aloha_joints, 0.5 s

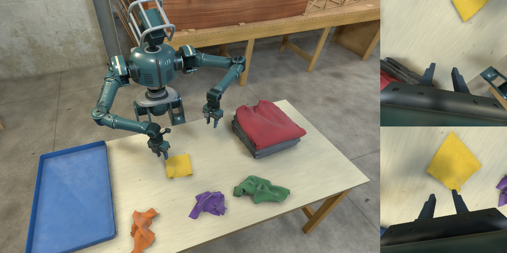R joints 73 29 -80 85 -102 82 -79, 518 -102 927, 4 14 -99, 72 68 12, 40. L joints 100 50 -104 106 -85 83 -6, 446 221 1007, -1 1 -100, -87 -49 0, 40. Torso joints 443. Base. Camera 1319 -227 1938, -67 24 -70, 34 94 0
[1.751, 0.872, -1.812, 1.857, -1.487, 1.447, -0.099, 0.37, 1.269, 0.505, -1.396, 1.476, -1.786, 1.439, -1.387, 0.36, 0.443, 0.000, 0.000, 0.000]

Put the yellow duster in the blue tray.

[1.752, 0.870, -1.811, 1.858, -1.487, 1.448, -0.096, 0.37, 1.268, 0.509, -1.394, 1.476, -1.784, 1.437, -1.392, 0.36, 0.443, 0.001, 0.050, 0.000]
